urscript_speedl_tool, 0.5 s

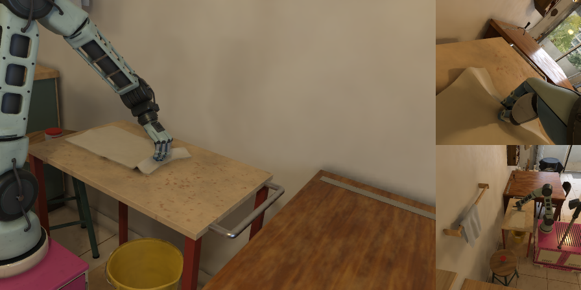R -133 488 1044, 0 100 0, 85 0 -53, 2, tips 13 28 106, 19 43 106, 3 43 105, -11 39 103, -23 40 92. Camera 1304, 4 38 92, 100 -10 0

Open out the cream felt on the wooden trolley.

speedl(in_tool([0.001, -0.008, -0.046, 0.00, 0.00, 0.00]), a=5)
rq_move(255)
set_thumb([-0.001, 0.004, 0.000])
set_index([0.000, 0.000, 0.000])
set_middle([-0.001, -0.003, -0.001])
set_ring([0.000, 0.000, 0.000])
set_little([0.000, 0.000, 0.000])
